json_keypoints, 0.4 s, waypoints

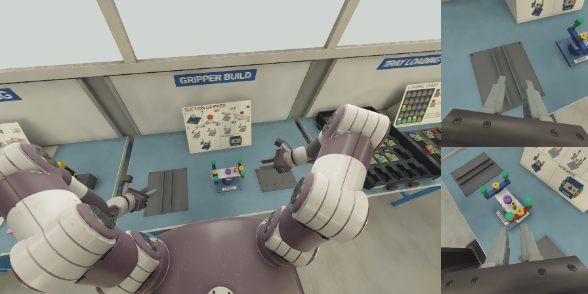R 374 -265 247, 34 58 -74, 87 -50 1, 22. L 341 255 200, 58 -31 -75, -48 -88 -1, 32. Base. Camera 15 -11 897, 60 -9 -80, -15 -99 0
{"right": {"points": [333.6, -334.6, 336.2, 355.8, -254.8, 246.7, 392.5, -275.9, 247.1]}, "left": {"points": [271.4, 292.9, 289.8, 328.8, 232.3, 199.7, 353.9, 278.0, 200.1]}, "base": [0.0, 0.0, 0.000]}

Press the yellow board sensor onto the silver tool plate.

{"done": true}
